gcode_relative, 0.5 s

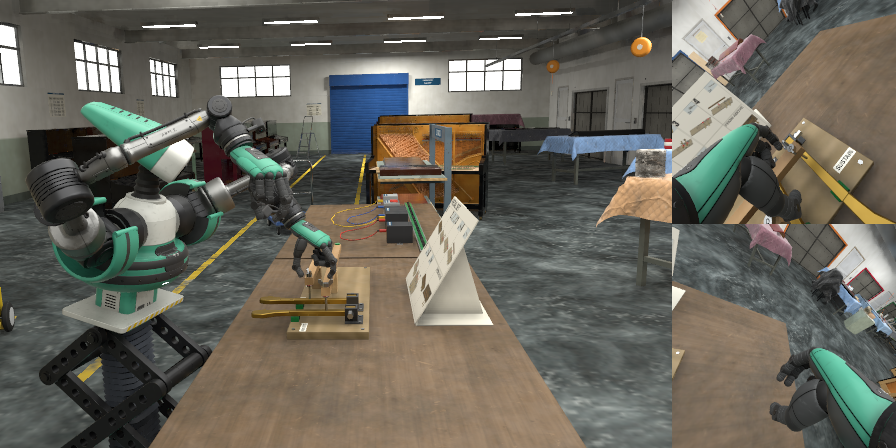R 539 -259 1183, -1 0 -100, 97 -24 -1, 31, tips 15 24 125, 24 69 125, 7 70 125, -10 40 66, -22 39 60. L 525 30 980, 0 0 -100, -100 6 0, 42, tips 15 -9 120, 15 -87 119, 6 -43 74, -10 -40 66, -21 -39 59. Base. Camera 1030 -1336 1376, -31 93 -18, 95 31 -2

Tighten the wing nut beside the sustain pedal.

T1 G91 G1 X0.0 Y0.0 Z0.0 A0.0 B0.0 C0.0 S30.9
T2 G91 G1 X11.6 Y-5.3 Z9.4 A-0.3 B0.1 C28.9 S25.7
T2 M100 (thumb) 1.3 -10.2 -4.0
T2 M100 (index) 0.9 10.9 2.6
T2 M100 (middle) 0.0 0.0 -2.1
T2 M100 (ring) 0.0 0.0 -2.0
T2 M100 (little) -0.2 0.1 -2.0
